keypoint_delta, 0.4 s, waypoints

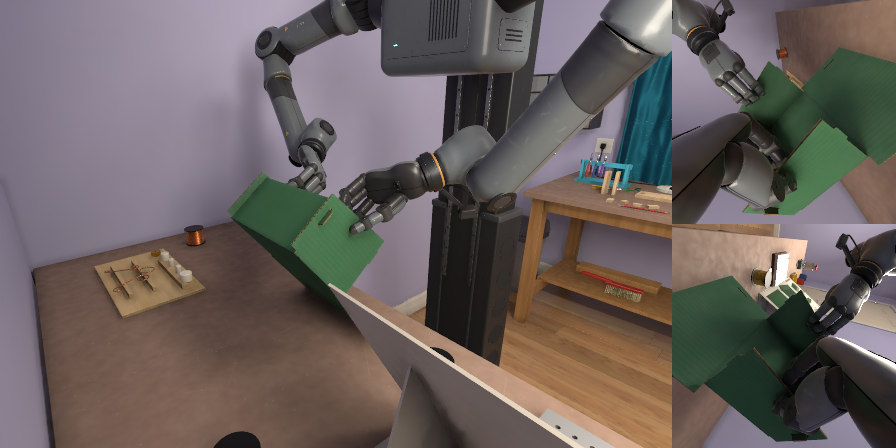R -108 215 754, -69 47 -55, 63 1 -78, 0, tips 17 41 122, 24 54 123, 6 55 123, -13 54 122. L 23 210 579, -68 47 -56, 63 -1 -77, 0, tips 17 -39 123, 24 -52 124, 6 -53 124, -13 -52 120. Base. Camera 445, -1 34 94, 100 2 0

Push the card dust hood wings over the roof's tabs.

R501535502497493497497493497t505529485i499483492m500495497r500496499 L500534502498494497497494497t506467483i499514494m500507496r500506497 B500500500
